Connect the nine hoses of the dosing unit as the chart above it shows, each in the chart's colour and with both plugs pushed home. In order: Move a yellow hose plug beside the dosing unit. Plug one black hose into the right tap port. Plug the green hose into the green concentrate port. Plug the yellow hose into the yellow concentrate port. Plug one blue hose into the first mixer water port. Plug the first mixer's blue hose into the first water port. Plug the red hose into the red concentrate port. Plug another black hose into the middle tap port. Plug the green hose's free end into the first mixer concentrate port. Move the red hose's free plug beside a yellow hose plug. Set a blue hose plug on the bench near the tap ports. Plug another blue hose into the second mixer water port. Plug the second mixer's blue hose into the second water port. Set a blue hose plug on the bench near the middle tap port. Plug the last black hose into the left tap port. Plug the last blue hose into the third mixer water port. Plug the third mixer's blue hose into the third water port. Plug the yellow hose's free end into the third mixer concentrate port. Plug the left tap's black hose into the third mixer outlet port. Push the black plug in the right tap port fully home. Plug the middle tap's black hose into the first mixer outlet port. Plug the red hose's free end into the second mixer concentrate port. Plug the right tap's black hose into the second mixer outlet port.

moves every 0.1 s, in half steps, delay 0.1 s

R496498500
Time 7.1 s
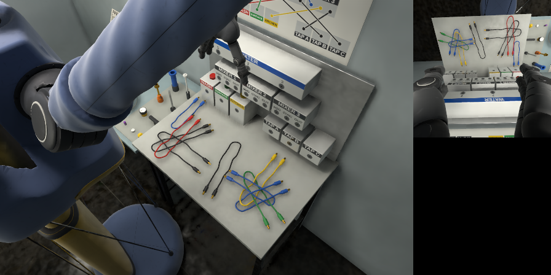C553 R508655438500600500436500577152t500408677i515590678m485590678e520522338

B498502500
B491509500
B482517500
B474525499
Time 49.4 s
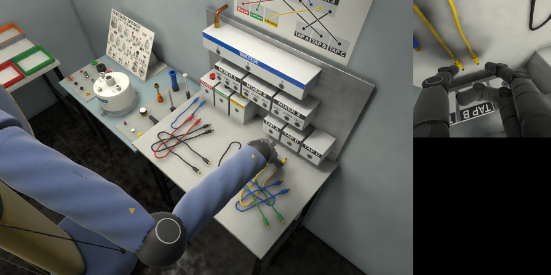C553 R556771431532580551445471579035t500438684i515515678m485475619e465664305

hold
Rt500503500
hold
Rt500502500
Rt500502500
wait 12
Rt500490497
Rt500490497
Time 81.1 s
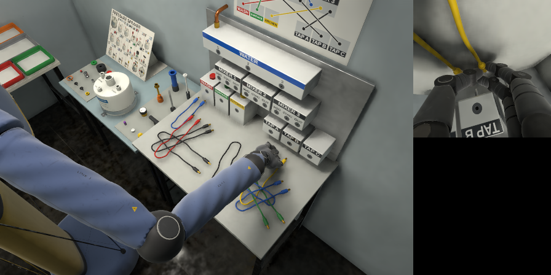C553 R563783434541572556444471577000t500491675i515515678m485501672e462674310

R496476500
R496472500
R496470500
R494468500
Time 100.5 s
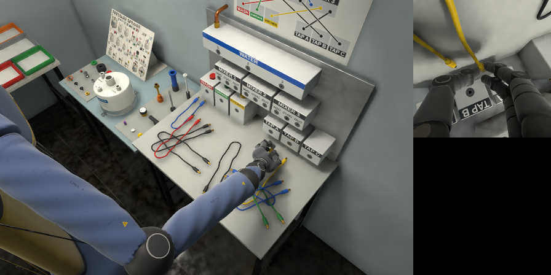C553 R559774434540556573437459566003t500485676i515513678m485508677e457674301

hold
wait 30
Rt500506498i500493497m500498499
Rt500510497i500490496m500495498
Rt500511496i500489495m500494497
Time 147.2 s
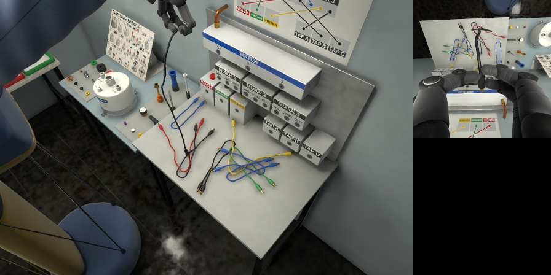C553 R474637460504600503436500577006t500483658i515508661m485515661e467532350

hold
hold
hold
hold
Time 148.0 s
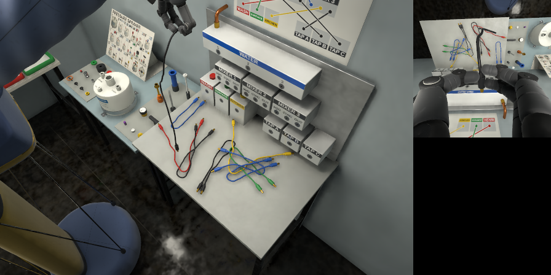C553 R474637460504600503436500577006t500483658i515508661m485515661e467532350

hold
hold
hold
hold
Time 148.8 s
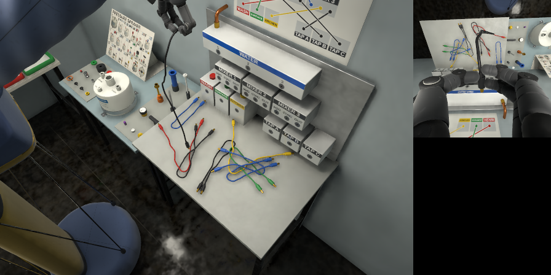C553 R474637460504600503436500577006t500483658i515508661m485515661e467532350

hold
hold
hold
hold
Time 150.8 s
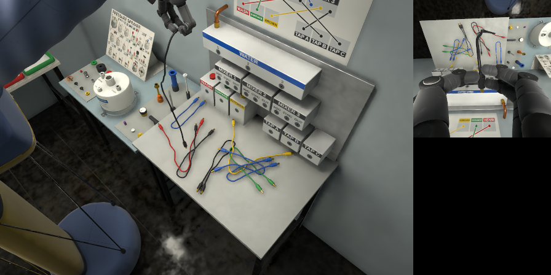C553 R474637460504600503436500577006t500483658i515507661m485515661e467532350

hold
hold
hold
hold
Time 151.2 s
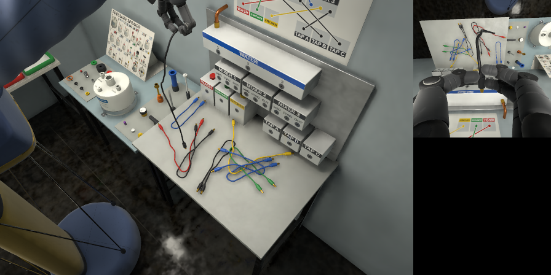C553 R474637460504600503436500577005t500483658i515507661m485515661e467532350

hold
hold
hold
hold
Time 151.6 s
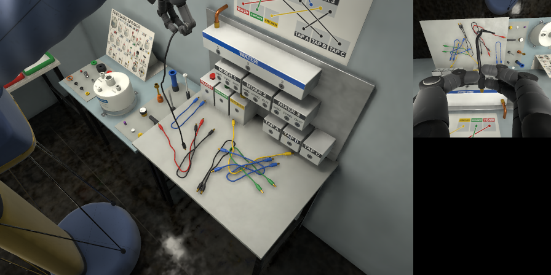C553 R474637460504600503436500577005t500483658i515507661m485515661e467532350

hold
hold
hold
hold
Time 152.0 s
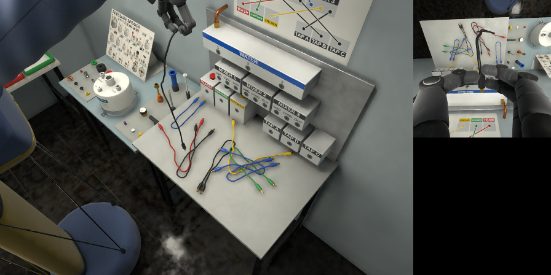C553 R474637460504600503436500577005t500483658i515507661m485515661e467532350

hold
hold
hold
R500498494
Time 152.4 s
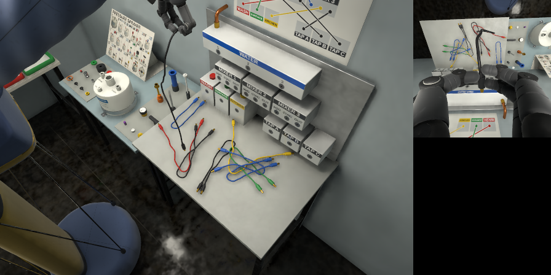C553 R474637460504600503436500577005t500483658i515507661m485515661e467532350

R504498488
R510498482e502504482
R516496478
R521496472
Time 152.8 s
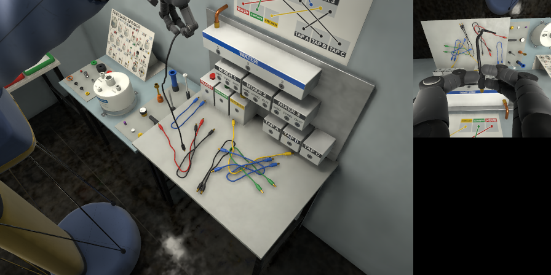C553 R477637457504600503436500577005t500483658i515507661m485515661e467533347

R525498465
R531498459
R533498453e499514458
R535496449
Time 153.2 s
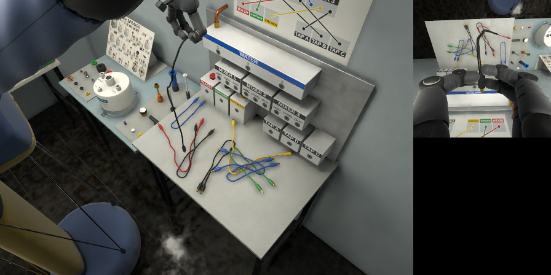C553 R483637449504600504436500577005t500483658i515507661m485515661e468535340

R533496449
R535498451
R537498453e497514462
R539498451
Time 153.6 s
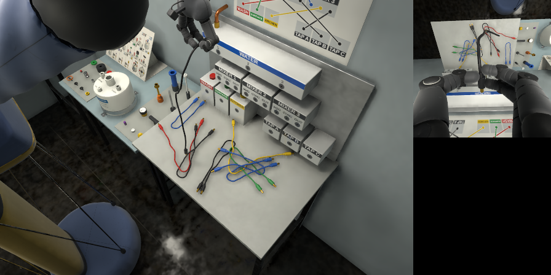C553 R492637438504600504436499577005t500483658i515507661m485515661e467538330

R539498451
R539498449
R539498449e497516464
R537498449
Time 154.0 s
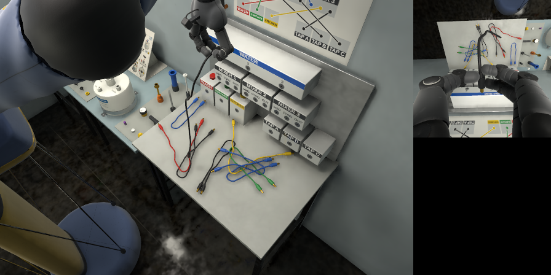C553 R501638428504600504436500577005t500483658i515507661m485515661e467541322

R535498453i500492495m500491496
R535500453e497516472
R537500455
R535502453i500493496
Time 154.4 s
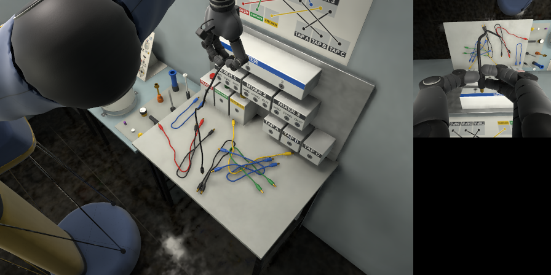C553 R510638417504600504436499577005t500483658i515507661m485515661e466544315

R535506449
R537506449t500509495i500492495e497518472
R535508451t500510495i500491495m500490495
R535510453t500508497i500493496m500491496
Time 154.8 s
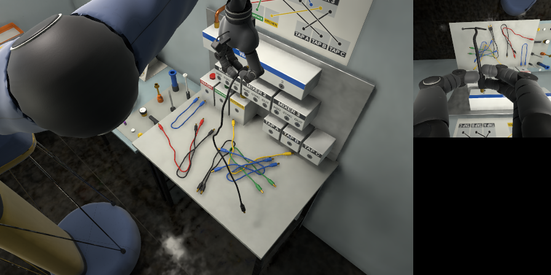C553 R519640406504600504436499577005t500483658i515507661m485515661e465548308

R537512453
R537514451e500520482
R537516451t500508496
R535518455
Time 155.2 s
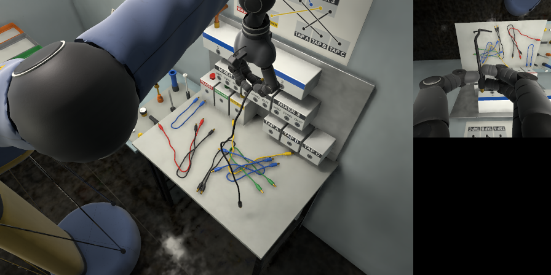C553 R528644396504600504436500577005t500483659i515507661m485515661e464552304

R535522457
R535528463e506520492
R533536469
R528544477500500498500i500492495
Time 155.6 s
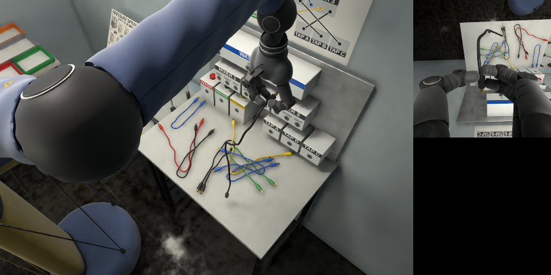C553 R536649388504600504436500577005t500483658i515507661m485515661e465556300

R524550484
R520552490t500509495m500490495e510524504
R518554496t500510495i500491495m500489495
R516554504502500496500t500511494i500490494m500488494
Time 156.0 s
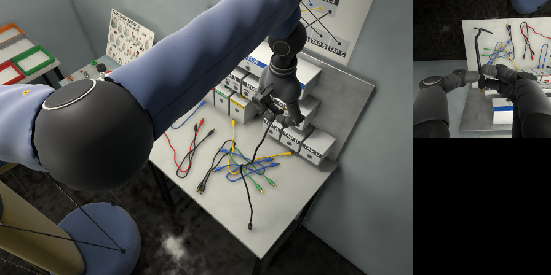C553 R542661384504600504436500577005t500484658i515507661m485515661e467561300

R516556508e520546504
R514556508
R514558506
R512558506e518546508
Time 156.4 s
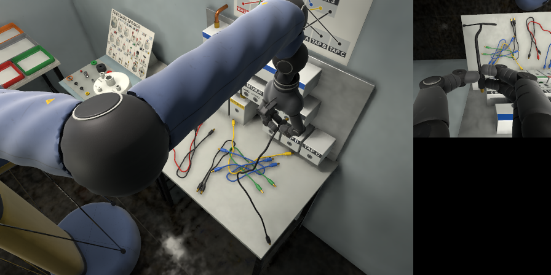C553 R546674386505600504436500576005t500484658i515506661m485515661e470568302

R512558508502500498500
R512558510e516546510
R514558510e518548514
R514558510
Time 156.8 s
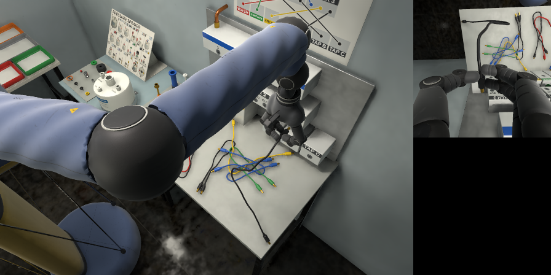C553 R550687387505600505436500577005t500484658i515506661m485515661e474576304

R516556510
R518556510
R516556510e516546522
R516556510500502498500
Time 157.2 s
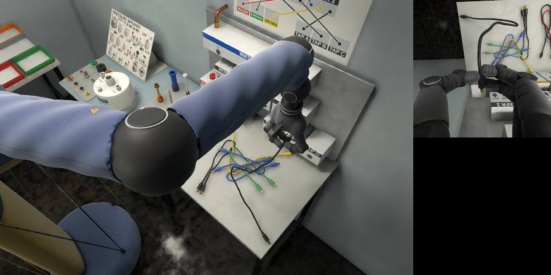C553 R554701389505600505436500576004t500484658i515506661m485515661e477583309

R516556510
R516552514
R512554514e517546528
R512554512500500500500
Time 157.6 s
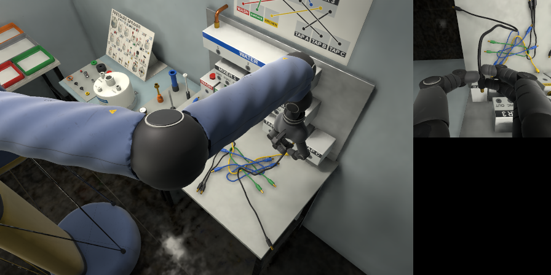C553 R559713392505600504436500577004t500484658i515506661m485515661e480590314

R516556510
R516554514
R516554516498500500500
R516556516
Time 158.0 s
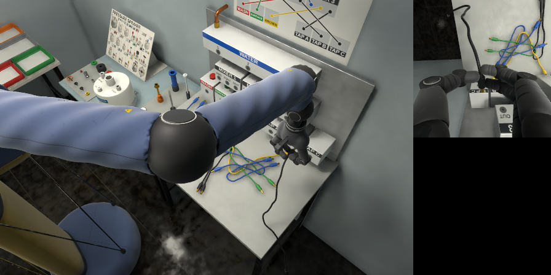C553 R563726394504600504436500577004t500484658i515506661m485515661e484597321

R516556516
R516556512
R516554512
R516554512500502500500e511538554
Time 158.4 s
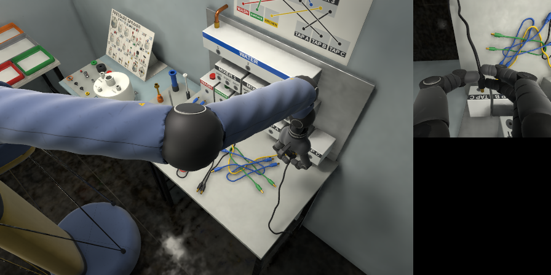C553 R567739398504600503436500577004t500484658i515506661m485515661e487604330

R518554514
R520552514
R520550512t500510495i500492495m500489495
R518556514t500511494i500491494m500488494
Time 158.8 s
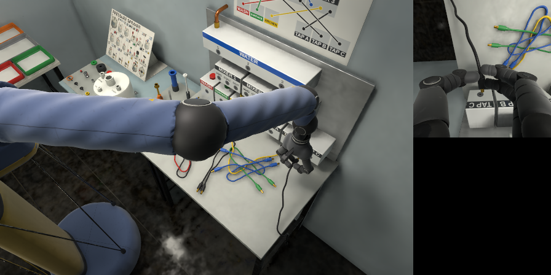C553 R572752400503600503437499577004t500484658i515506661m485515661e489612340

R518554514
R518548512e501552566
R516542510
R514534508
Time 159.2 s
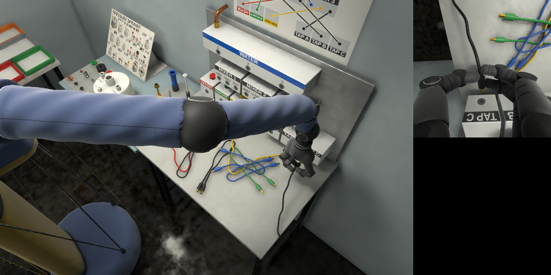C553 R577763403503600503437499577004t500484658i515506661m485515661e489621351

R508530506
R506516506t500510495i500492495m500490495
R502510504t500508496i500494496m500491496
hold
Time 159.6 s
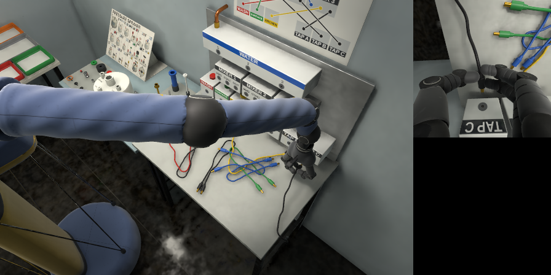C553 R579770405503600503437499578004t500484658i515506661m485515661e489627358

R498498500
hold
hold
hold
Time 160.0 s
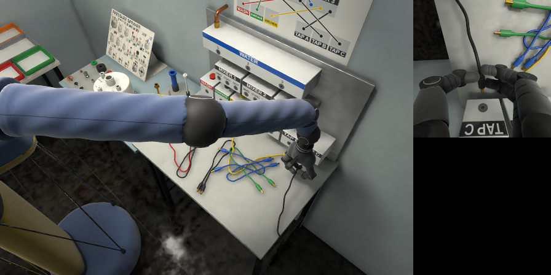C553 R580770405503600503437500577005t500484658i515506661m485515661e489628359

hold
R496494500
R496492498
hold
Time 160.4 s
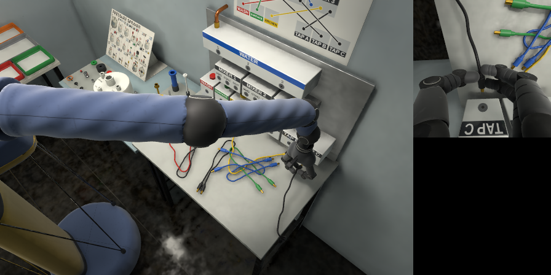C553 R580770405504600503437500577005t500484658i515506661m485515661e489628359

hold
hold
hold
hold
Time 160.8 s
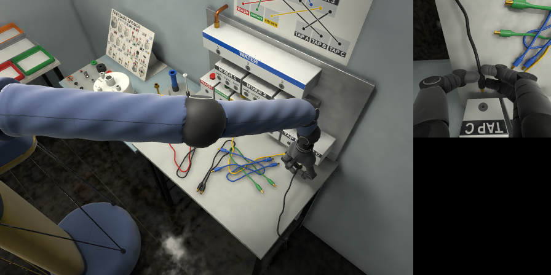C553 R580770405504600503437500577005t500484658i515506661m485515661e489628359

hold
hold
hold
hold
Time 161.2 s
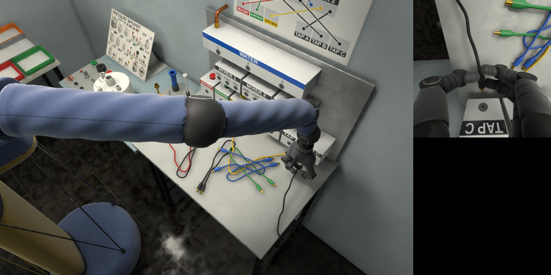C553 R580770405504600503437500577005t500484658i515506661m485515661e489628359

hold
hold
hold
hold
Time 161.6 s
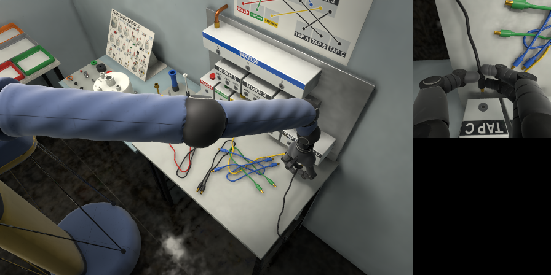C553 R580770405504600503437500578005t500484658i515506661m485515661e489628359

hold
hold
hold
hold
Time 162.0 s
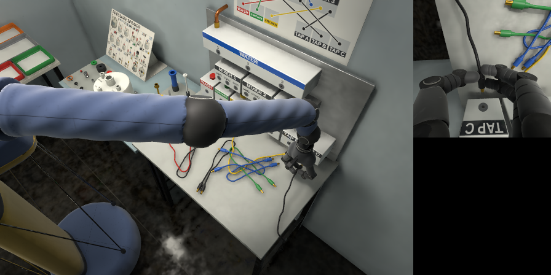C553 R580770405504600503437500578005t500484658i515506661m485515661e489628359

hold
hold
hold
hold
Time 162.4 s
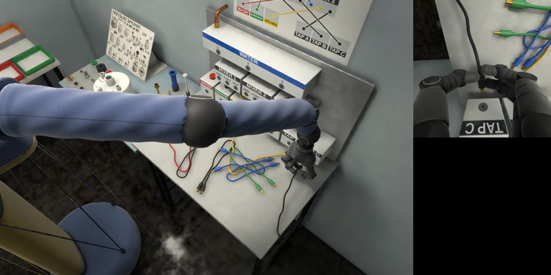C553 R580770405504600503437500578005t500484658i515506661m485515661e489628359

hold
hold
hold
hold
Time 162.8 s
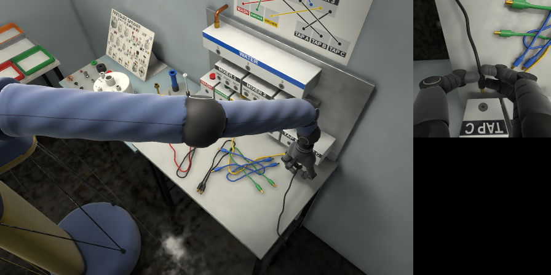C553 R580770405504600503437500578005t500484658i515506661m485515661e489628359

hold
hold
hold
hold
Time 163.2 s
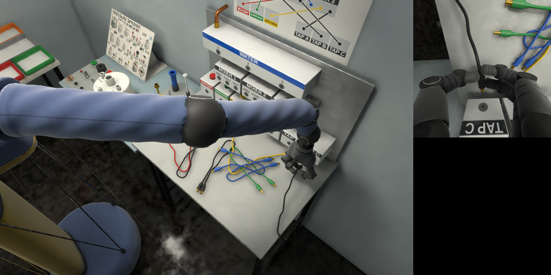C553 R580770405504600503437500578005t500484658i515506661m485515661e489628359

hold
hold
hold
hold
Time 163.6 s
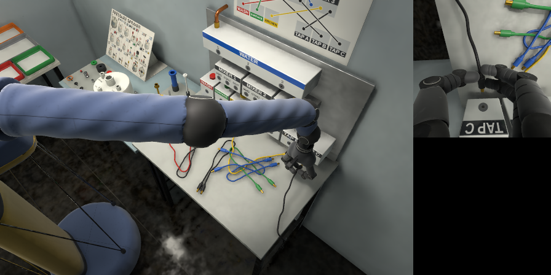C553 R580770405504600503437500577005t500484658i515506661m485515661e489628359

hold
hold
hold
hold
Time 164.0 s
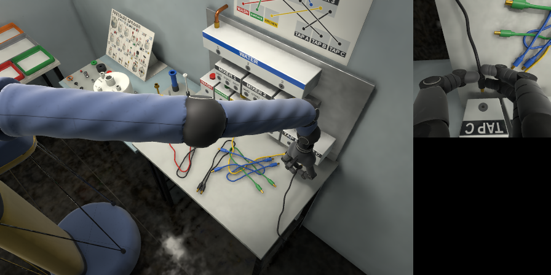C553 R580770405504600503437500578005t500484658i515506661m485515661e489628359

hold
hold
hold
hold
hold
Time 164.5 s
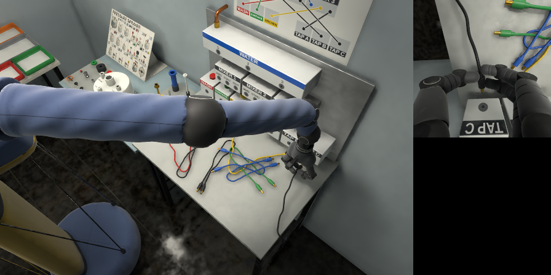C553 R580770405504600503437500578005t500484658i515506661m485515661e489628359

R498496502
R500496504
R502496506500502498500
R504494510
R508494514500502498500
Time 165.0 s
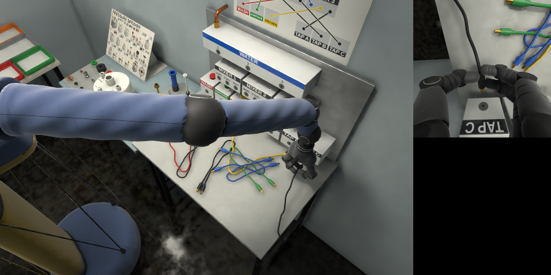C553 R581770405504600503437500578005t500484658i515506661m485515661e489628360

R510496516
R512496516502502498500
R510496514
R508496512500502498500
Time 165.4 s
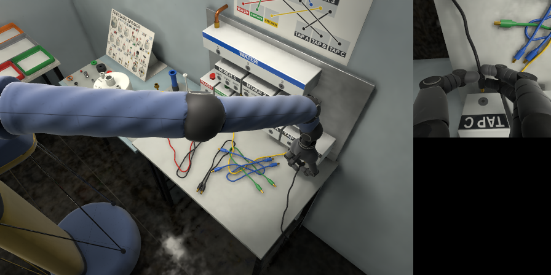C553 R584770409505600504438500579005t500484658i515506661m485515661e488630365

R506496510500504498500
R504494508
R502494504
R498494502500500498500
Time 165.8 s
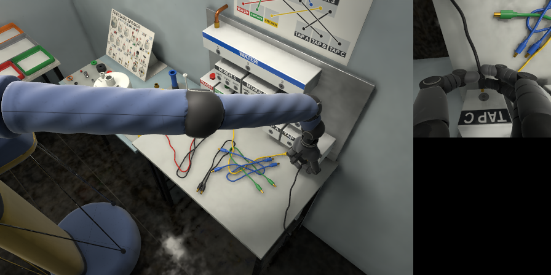C553 R586770411506600504440500580005t500484658i515506661m485515661e488632369

hold
hold
hold
hold
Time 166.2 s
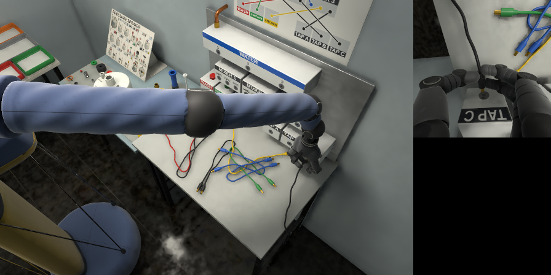C553 R587770411506600504440500580005t500484658i515506661m485515661e488632369

hold
R494496500
hold
hold
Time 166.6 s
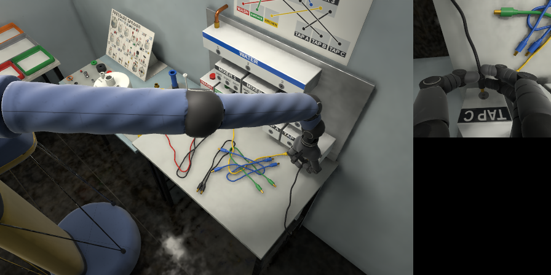C553 R587770411506600504440500580005t500484658i515506661m485515661e488632369

hold
hold
hold
hold
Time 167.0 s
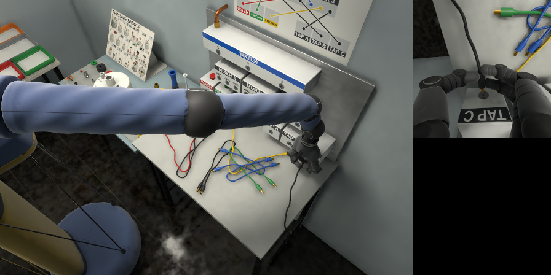C553 R586770411506600504440500580005t500484658i515506661m485515661e488632369

hold
hold
hold
hold
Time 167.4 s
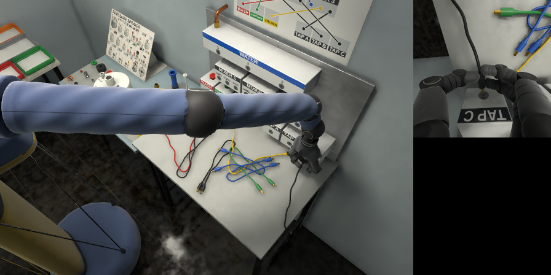C553 R586770411506600504440500580005t500484658i515506661m485515661e488632369

hold
hold
hold
hold
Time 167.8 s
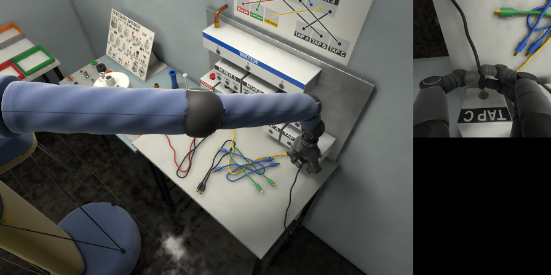C553 R586770411506600504440500580005t500484658i515506661m485515661e488632369

hold
R496496502
R498496504
R498496504
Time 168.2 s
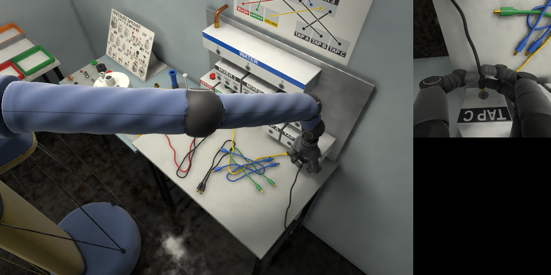C553 R587770412506600504440500580005t500484658i515506661m485515661e488632370

R498496502
R496496500
hold
hold
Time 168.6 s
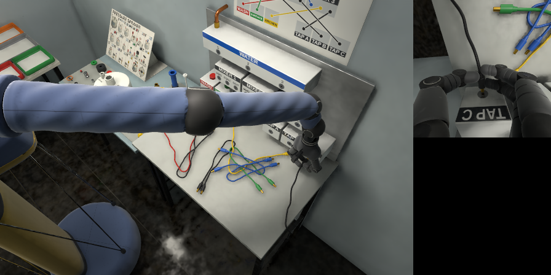C553 R587770412506600504440500580005t500484658i515506661m485515661e488633372

hold
hold
hold
hold
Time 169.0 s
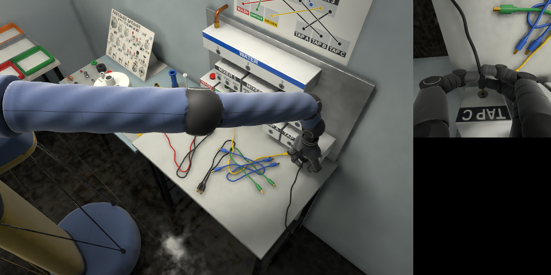C553 R587770412506600504440500580005t500484658i515506661m485515661e488633371

hold
R494494500
R496496502
R498496502
R498496502
